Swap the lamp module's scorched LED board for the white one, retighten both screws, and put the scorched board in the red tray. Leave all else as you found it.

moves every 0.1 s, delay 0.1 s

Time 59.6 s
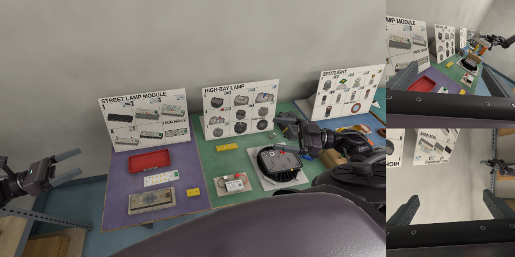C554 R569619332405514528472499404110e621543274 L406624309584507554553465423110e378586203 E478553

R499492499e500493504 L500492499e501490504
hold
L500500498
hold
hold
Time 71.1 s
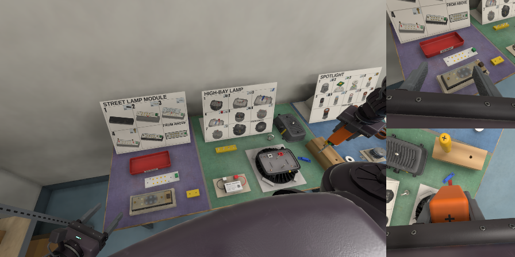C554 R643638344518597514562500421042e622542265 L428654277529550582594500467077e376562183 E478553

R444499504500485501500
R445499504500485501500
R444498504500485500500
R444498503500485500500
R444499504500485500500
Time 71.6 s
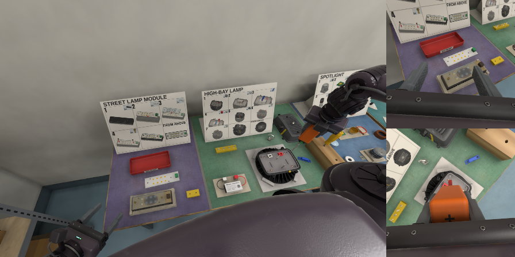C554 R612638346513597519582500443042e622543267 L428654277529550582594500467077e376562183 E478553

R444499504500485500500
R444499504500485500500
R444499503500485500500
R444499502500485501500
R444498501500485501500
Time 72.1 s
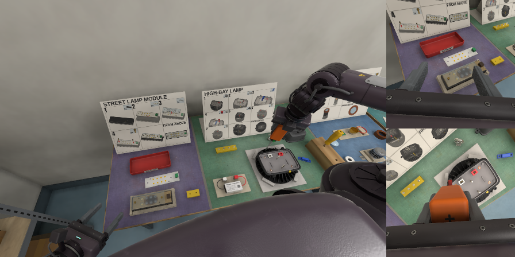C554 R581638349507597521595500468042e620548279 L428654277529550582594500467077e376562183 E478553

R444499498500485500500
R444499497500485500500
R444499495500485500500
R444500493500485500500
R445500492500484500500e477517533
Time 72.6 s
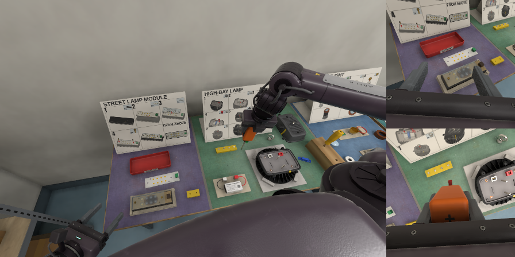C554 R551639347501597522600499497042e612559296 L428654277529550582594500467077e376562183 E478553

R445500490500484501500e474514532
R445500487500484501500e471510532
R446501485500484500500e467506533
R447501483501485500500e463497533
R447501481500485500500e461493532
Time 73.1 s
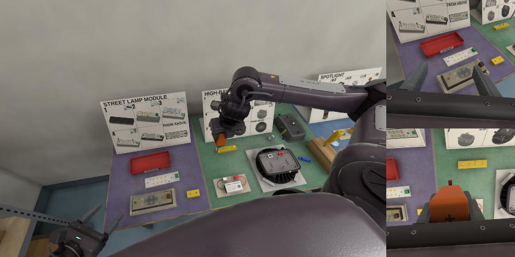C554 R520640341494597522596500527042e595563313 L428654277529550582594500467077e376562183 E478553

R448501480500484500500e458488530
R449501478500484501500e455484526
R451501476500485501500e454487522
R452502474500485500500e452493519
R452502472500485500500e448493515
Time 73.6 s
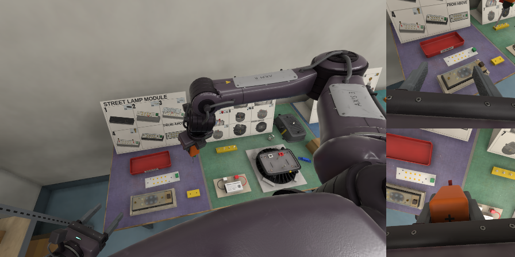C554 R492642329488597519584499554042e570557327 L429654277529550582594500467077e376562183 E478553

R453502472500485500500e447493510
R453502471500485501500e449498505
R454502469500485501500 Le501501498
R455502469500485501500
R455502469500485501500
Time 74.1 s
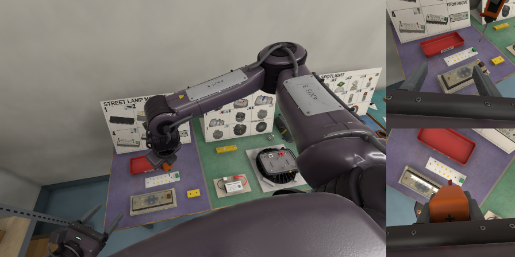C554 R466644313483597515565499576042e543556330 L429655277529550582594500467077e377562183 E478553

R456503469500485500500
R455502469500485500500
R456502470500485500500
R458502471500486501500e459502483 L502500500
R466503476500489501500e467502484 L504504507
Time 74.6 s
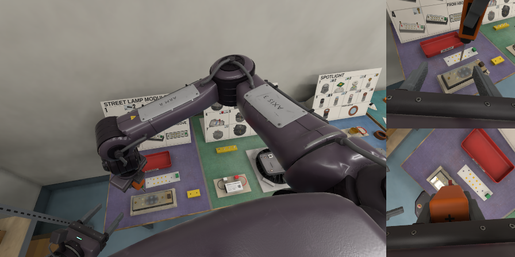C554 R441647297480598509541499591042e518559323 L429655277529550582594500467077e378563183 E478553

R476505482500492501500e475503486 L507509514
R489509490500495500500 L510514521
R498510497 L512517526
R501506500 L513517526
L512515522
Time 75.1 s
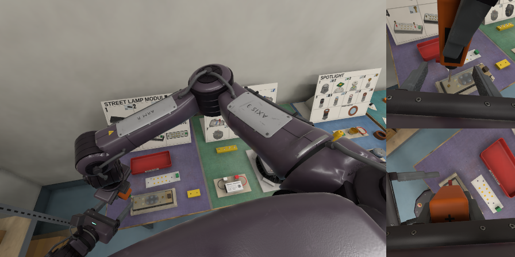C554 R433652292480598508533499594042e510562319 L434663289529550582594500467077e387584177 E478553

L511510513
L512504503
L512501497
R502498498 L511499495
L509499496
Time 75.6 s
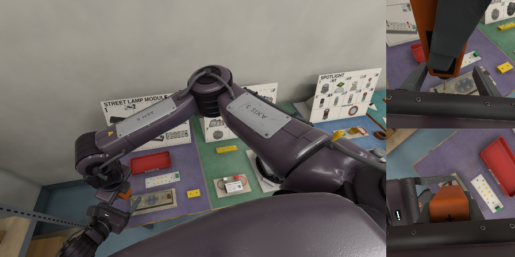C554 R433652292480598508533499594042e510562319 L439666292529550582594500467077e392591177 E478553

L503499498
R501499501500500501500 L497496496
L490492491
L484488484
R501498498 L484486479
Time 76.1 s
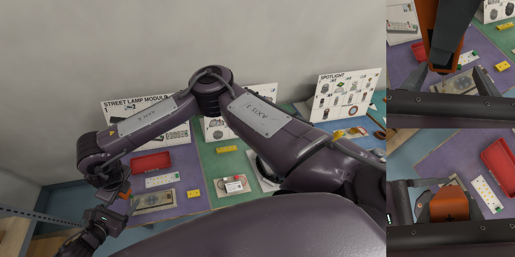C554 R433652292479598508533500594042e510562319 L435663288529550582594500467077e387583176 E478553

L491490485
hold
L502498500
hold
hold
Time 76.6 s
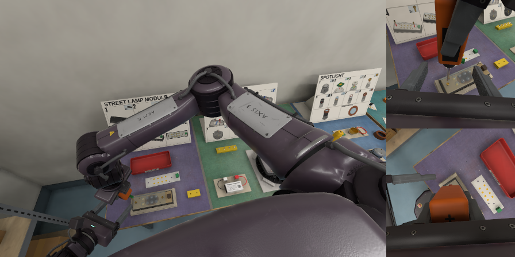C554 R433652292479598508533500594042e510562319 L433661284529550582594500467077e384577177 E478553

hold
R502498499
R503499500 L502499498
R503499500
hold
R502498499
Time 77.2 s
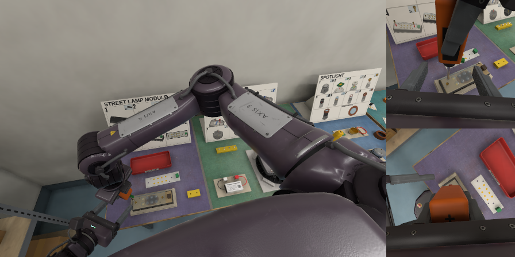C554 R434652292479598508533500594042e511562319 L433661284529550582594500467077e384577177 E478553

hold
L500496495
L495490485
L493488480
L496490484
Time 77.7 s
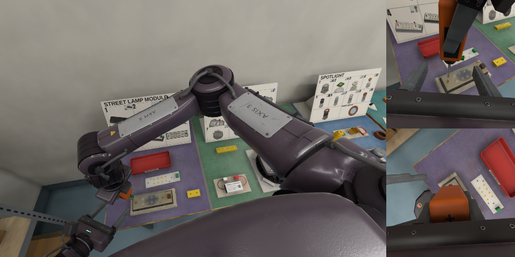C554 R434652292479598508533500594042e511562319 L431658279529550582594499467077e380568180 E478553

L498494491
hold
hold
hold
hold
R502504499 L501499499
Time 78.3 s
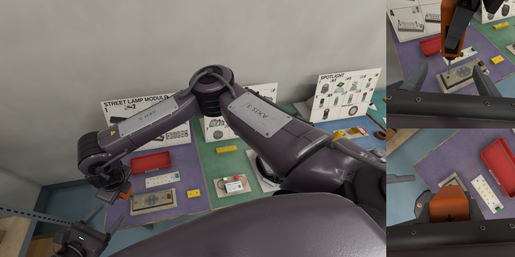C554 R434652292479598508533500594042e511562319 L430656277529550582594500467077e379565181 E478553

R502510498
R502510498
R502507499
R502505499
R502503499
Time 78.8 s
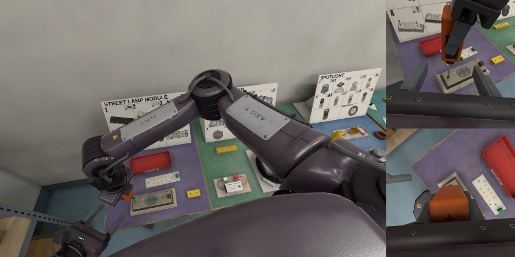C554 R434657292479597508533500594042e511565319 L430656277529550582594500467077e379565181 E478553

R502505500
R502508500
hold
R502509501
R502509501
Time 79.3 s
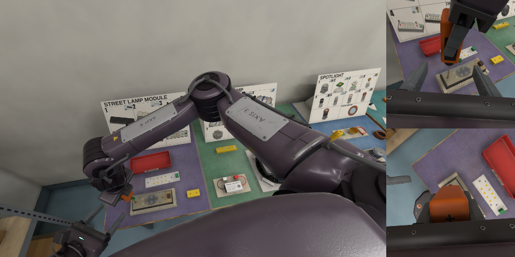C553 R433657292479597508533500594042e510565319 L429656277529550582594500467077e378565182 E478553

hold
hold
hold
hold
R502509500 L501499500
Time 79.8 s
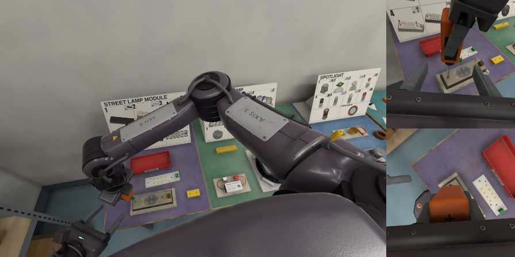C553 R433657292479598508533500594042e510565319 L429656277529550582594500467077e378565182 E478553

hold
R503509500
R503509501
hold
hold
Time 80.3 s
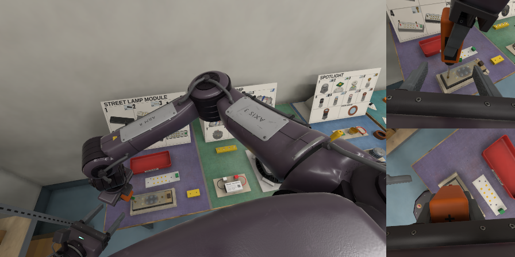C553 R433657292479597508533500594042e510565319 L429656277529550582594500467077e378565182 E478553

R502509500
hold
hold
R503509501
hold
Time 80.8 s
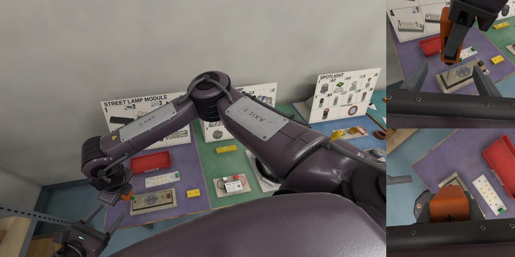C553 R433657292479598508533500594042e510565319 L429656277529550582594500467077e378565182 E478553

hold
R502509500
hold
hold
hold
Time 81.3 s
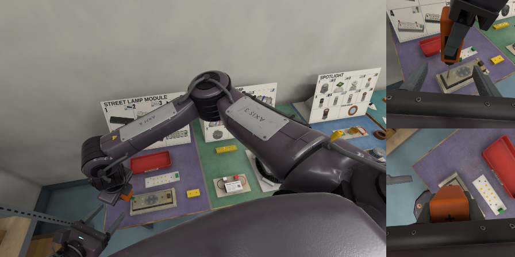C553 R433656292479598508533500594042e509565319 L429656277529550582594500467077e378565182 E478553

hold
R502509501500500501500
hold
R503508500
hold
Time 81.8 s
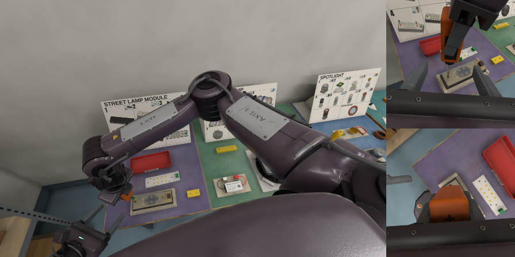C553 R433657292479597507533500594042e510565319 L429656277529550582594500467077e378565182 E478553

hold
hold
hold
hold
hold
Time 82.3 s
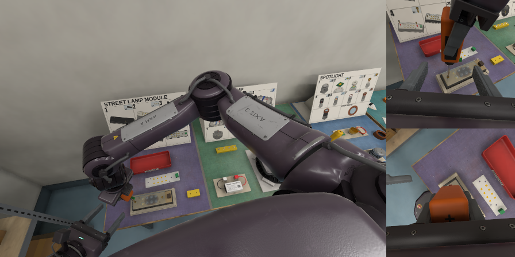C553 R433657292479597508533500594042e510565319 L429656277529550582594500467077e378565182 E478553

hold
hold
hold
hold
hold
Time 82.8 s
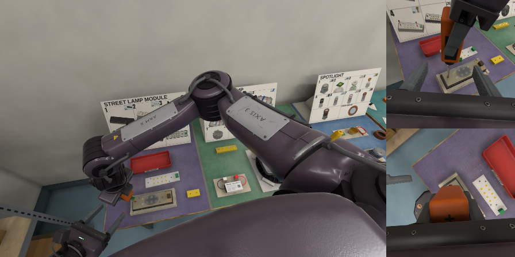C553 R433657292479597508533500594042e510565319 L429656277529550582594500467077e378565182 E478553

hold
hold
hold
hold
hold
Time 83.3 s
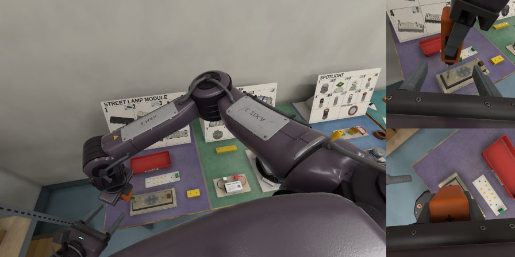C553 R433657292479597508533500594042e510565319 L429656277529550582594500467077e378565182 E478553

hold
hold
hold
hold
hold
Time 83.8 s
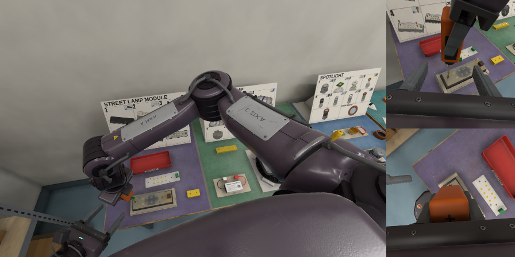C553 R433657292479597508533500594042e510565319 L429656277529550582594500467077e378565182 E478553

hold
hold
hold
hold
hold
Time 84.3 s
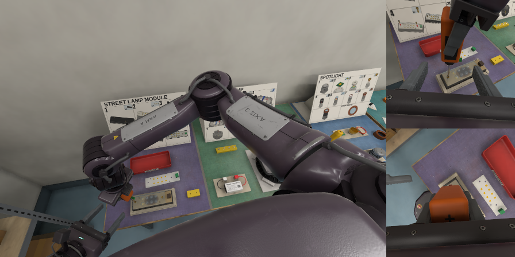C553 R433657292479597508533500594042e510565319 L429656277529550582594500467077e378565182 E478553

hold
hold
hold
hold
hold
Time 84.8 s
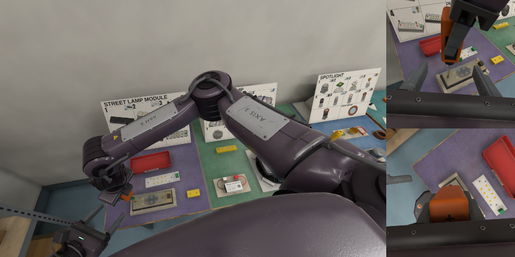C553 R433657292479597508533500594042e510565319 L429656277529550582594500467077e378565182 E478553

hold
hold
hold
hold
hold
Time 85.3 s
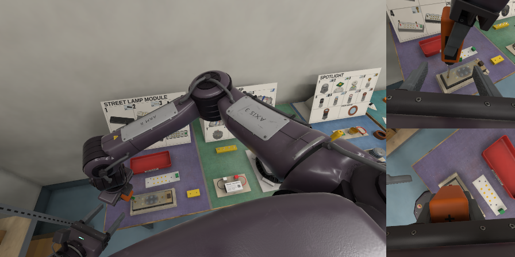C553 R433657292479597508533500594042e510565319 L429656277529550582594500467077e378565182 E478553

hold
hold
R502499500
R503490500
R507483501e505489505
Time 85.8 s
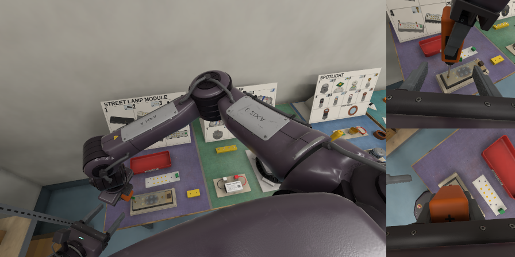C554 R434656292479597508533500594042e511564319 L430656277529550582594500467077e378565182 E478553

R515482501500500500500e509488507
R529489503e521494512
R540496506e530495515
R546499508
R547500508
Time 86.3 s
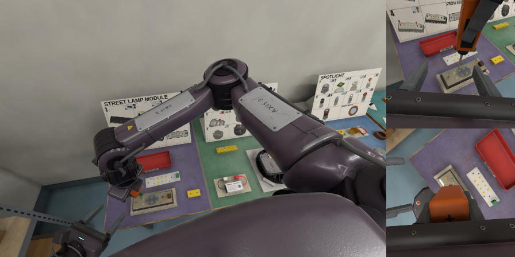C554 R448650294479597508533500594042e525560326 L430656277529550582594500467077e378564182 E478553

R539502506
R528505504
R516508502
R506511500
R502510500
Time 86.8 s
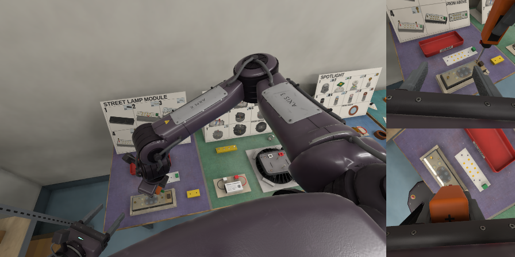C554 R462654297479597508533500594042e536562329 L429656277529550582594500467077e378564182 E478553

R502507499
R502504500
R502503499e499500500
R502504499e498499500
R502507500 L501500499500501501491
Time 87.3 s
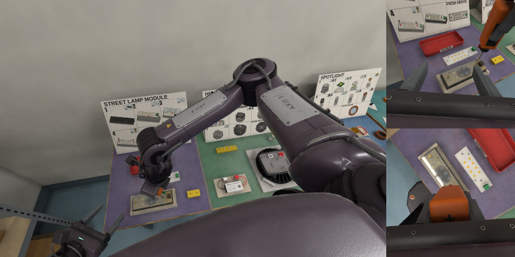C554 R463657297478597507533500594042e536563329 L430656277529550582594500467077e378564182 E478553

R501508500 L502502501500503501500
L502503504499505501500
R502508500 L503505506498508502500
L505507507497511503500
L507509508497514504500
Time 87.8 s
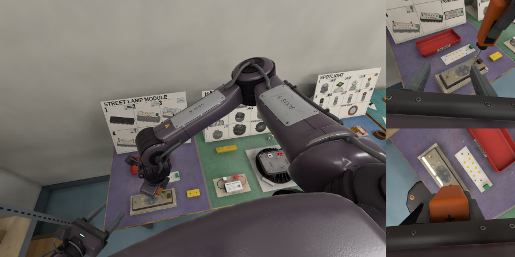C553 R462657298479597508533500594042e535563329 L430658279535552578591502458068e378566182 E478553

L507510509497517504500
R502508500 L506510509496518504500
L506510509496518504500
R502508500 L507511508496518504500
L506512509495518505500
